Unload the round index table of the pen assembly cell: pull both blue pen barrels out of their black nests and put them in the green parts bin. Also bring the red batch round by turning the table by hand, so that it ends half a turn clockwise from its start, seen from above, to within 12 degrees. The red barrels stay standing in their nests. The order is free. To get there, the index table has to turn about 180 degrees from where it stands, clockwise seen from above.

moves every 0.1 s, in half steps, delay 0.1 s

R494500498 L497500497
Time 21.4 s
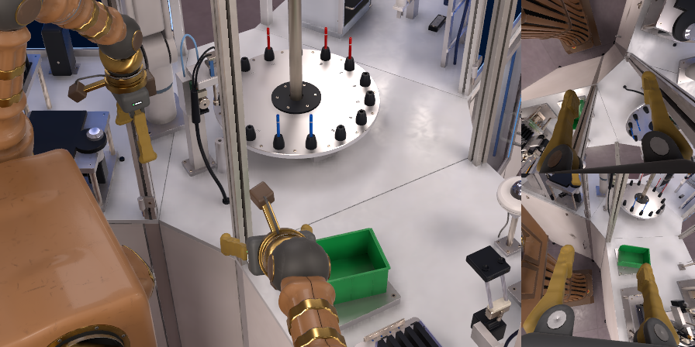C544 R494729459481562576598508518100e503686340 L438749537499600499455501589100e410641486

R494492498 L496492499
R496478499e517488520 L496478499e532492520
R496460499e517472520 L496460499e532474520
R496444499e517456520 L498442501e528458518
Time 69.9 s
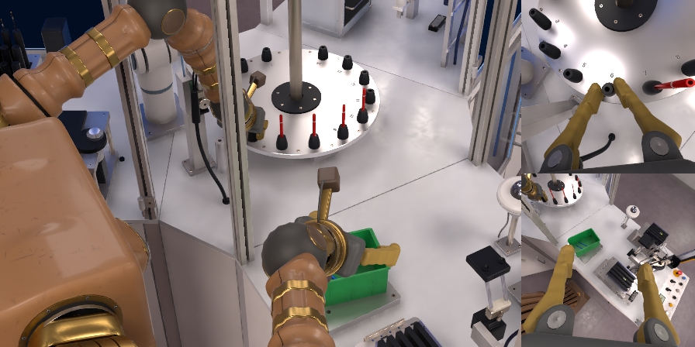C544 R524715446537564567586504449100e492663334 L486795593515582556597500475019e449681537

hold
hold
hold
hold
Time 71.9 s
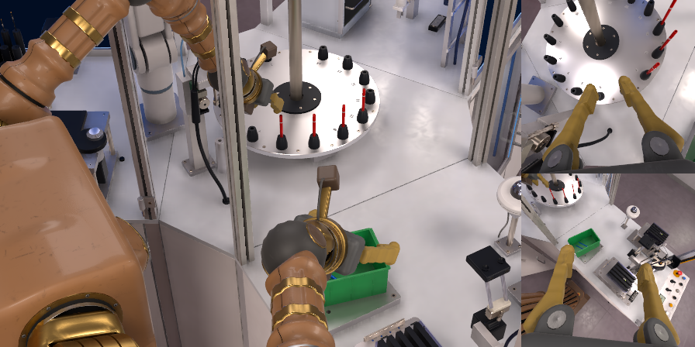C544 R524715447537564567586503449100e492663334 L497772588531578555589496455035e443664533

L595524467509522484500
L577554472512520487500
L554580480515516490500e549622512
L533592493518516495500e541632516
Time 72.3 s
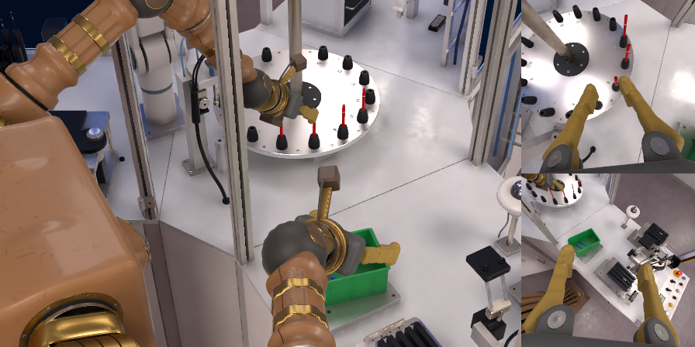C544 R524715447537564567586504449100e492663334 L515779583545571554581493442035e447675537

L521590508521514498500e536636512
L510574522519508499500e527620506
L502558528515504500500
L495536524
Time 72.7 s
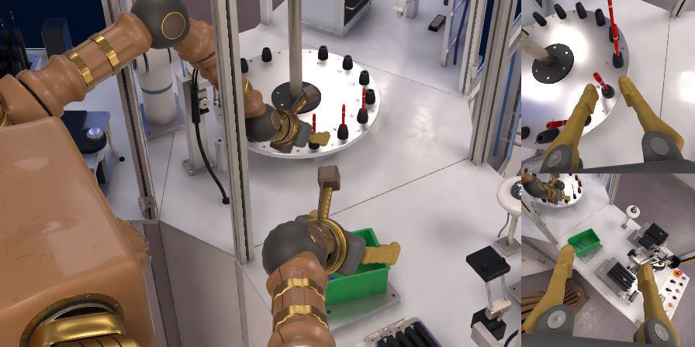C544 R524715447537564567586504449100e492663334 L519791585548565558578498437035e449688540

hold
L490506505
L489500501502498501478
L489500501
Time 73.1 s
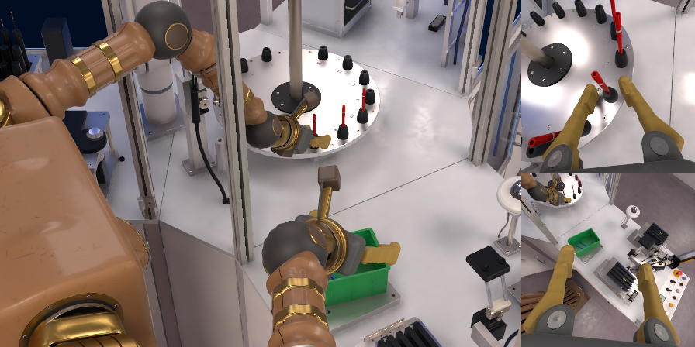C544 R524715447537564567586504449100e492663334 L519795587549564559577499437035e450694541

hold
hold
hold
L477500500497496503500
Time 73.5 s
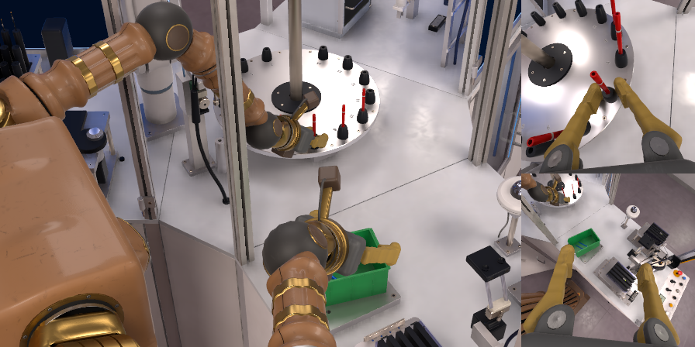C544 R524715447537564567586504449100e492663334 L519795587549564560578500437021e450694540

L461500499492492506491
L438502497487486511500
L418502497481484515500
L404504501478482519500
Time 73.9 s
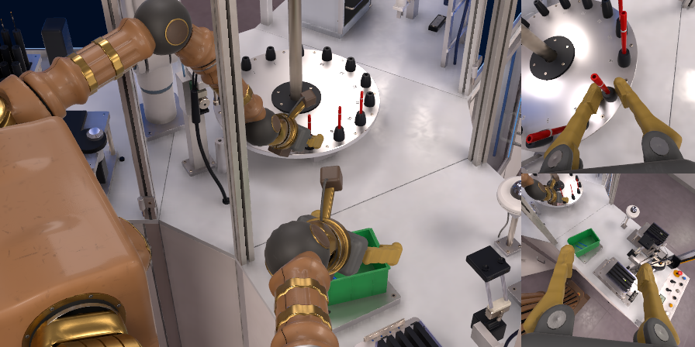C544 R525715447537564567586504449100e492663334 L514795586543570557580500440021e449690541

L396506507474484519500e509482484
L392506515475482520500e514486479
L396508522476482518500
L403508526483476514500
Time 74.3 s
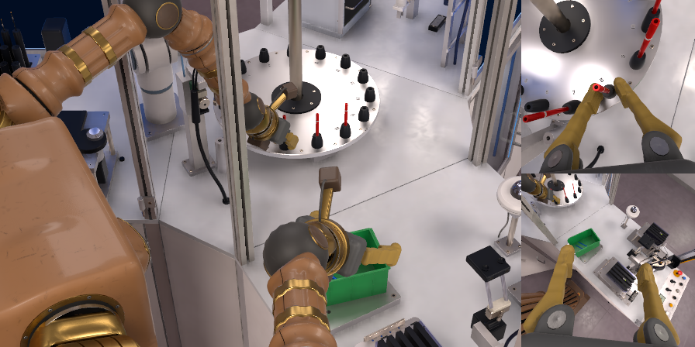C544 R524715446537564567586504449100e492663334 L502795586532581550584500446020e446684542

L413508527491472508500
L431506524499474504500
L448506520501484504500
hold
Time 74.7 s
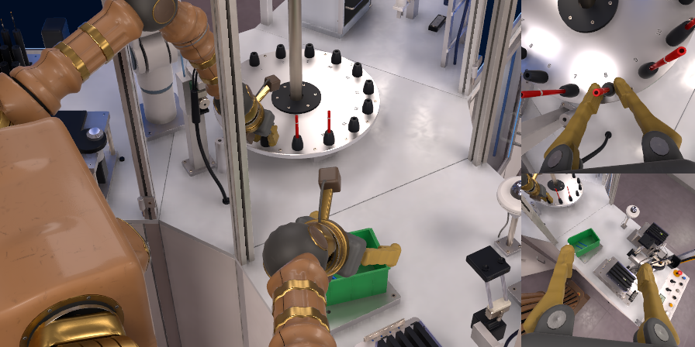C544 R524715446537564567586504449100e492663334 L492795589523585547590499457020e445680541

hold
hold
hold
hold
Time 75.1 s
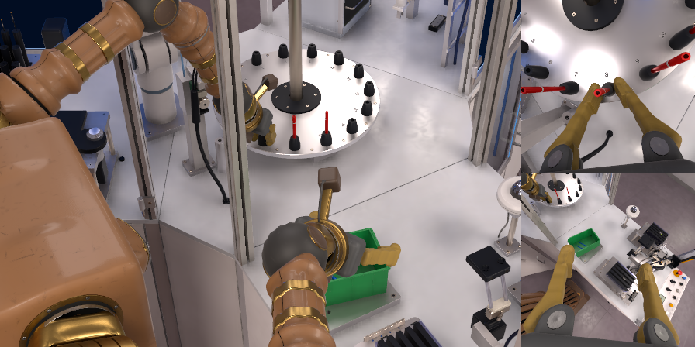C544 R524715446537564567586504449100e492663334 L492795589523585547591499458020e446680541

hold
L474508509503498503518
hold
L474508503
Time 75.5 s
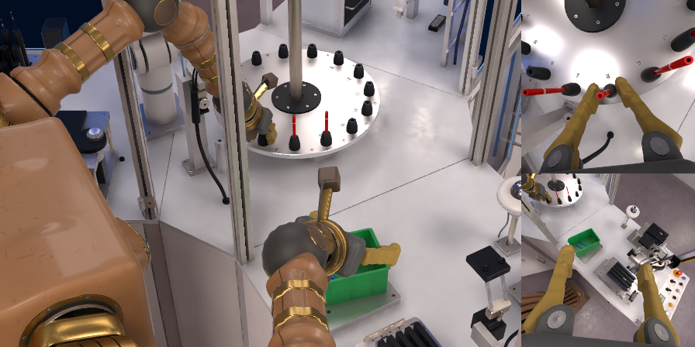C544 R524715446537564567586504449100e492663334 L492795591523585548591500458032e446681541

hold
hold
L473492484499494502500
L469474470499486502522
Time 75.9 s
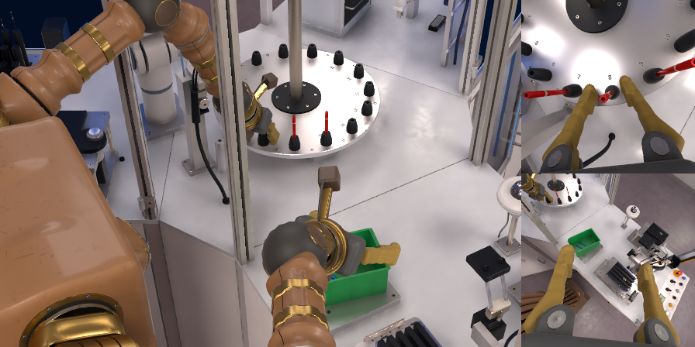C544 R524715447537564567586504449100e492663334 L491795591522585548591500458038e446681540

L459454455498488506500
L444438440499500510500
L433438431499516516500e510442445
L422444425498530520500e499442452
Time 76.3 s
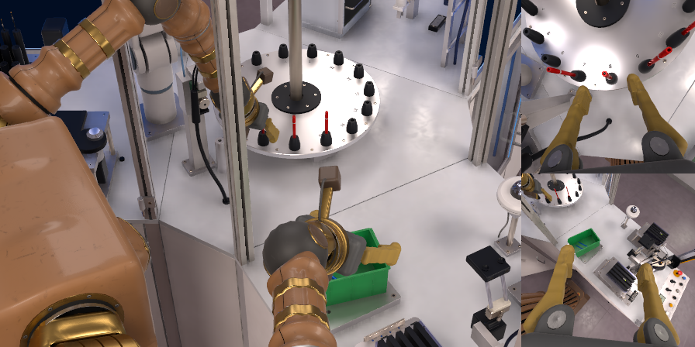C544 R524715446537564567586504449100e492663334 L487785582518586548592502461060e446669533

L415452426497538524500e497448453
L413456427497538524500e497452453
L417462434500534523500e506460450
L426470447500530521500e515472448
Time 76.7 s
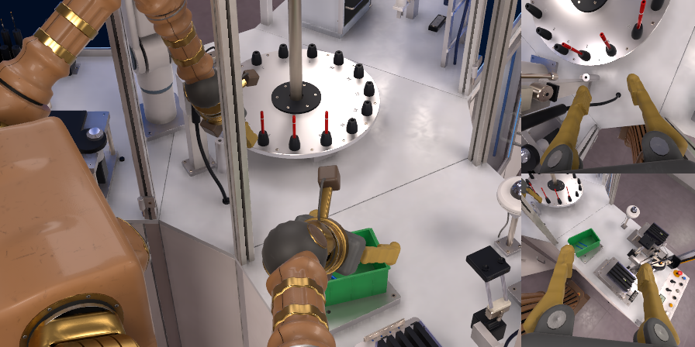C544 R524715447537564567586504449100e492663334 L478777572518588544582511444060e440659531

L444480465499522516500e527488451
Le534504460
hold
L486502498
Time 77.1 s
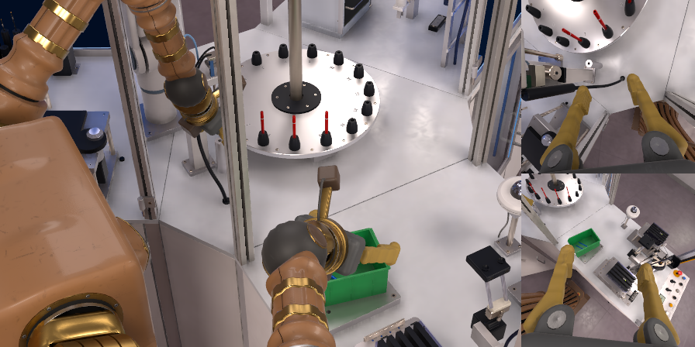C544 R524715447537564567586504449100e492663334 L471773566516590542573517434060e436652528

L488502499499500502500
hold
hold
hold
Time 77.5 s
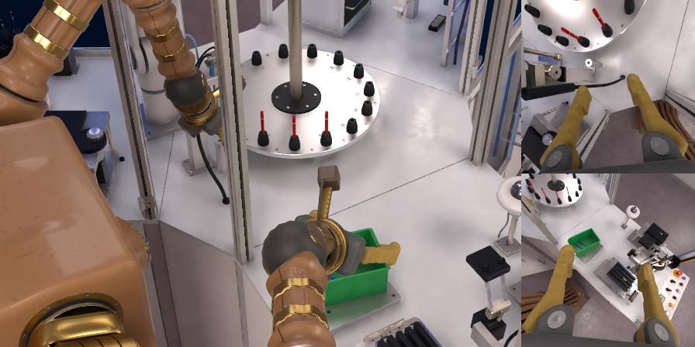C544 R524715447537564567586504449100e492663334 L470774566516590541573517434060e436652528

hold
hold
hold
hold
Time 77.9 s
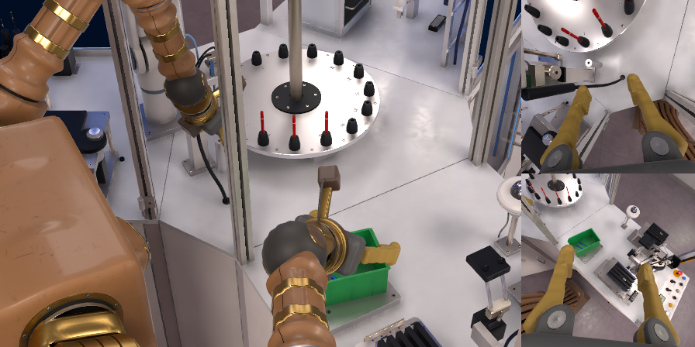C544 R524715447537564567586504449100e492663334 L470774566516590541573517434060e436652527

hold
hold
hold
hold
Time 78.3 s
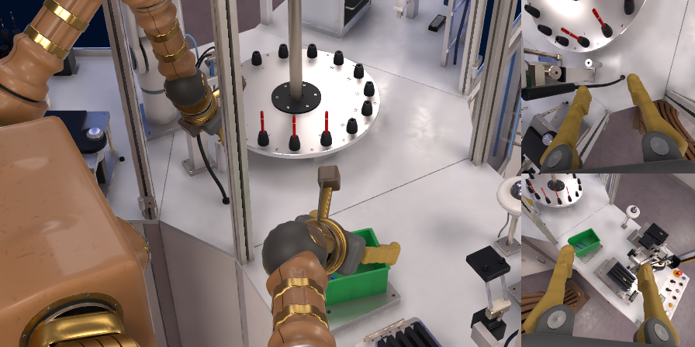C544 R524715447537564567586504449100e492663334 L470774566516590541573517434060e436652527

hold
hold
hold
hold
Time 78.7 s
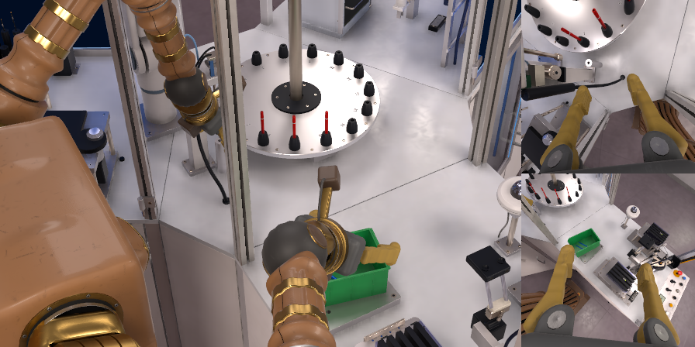C544 R524715447537564567586504449100e492663334 L470774566516590541573517434060e436652527

done
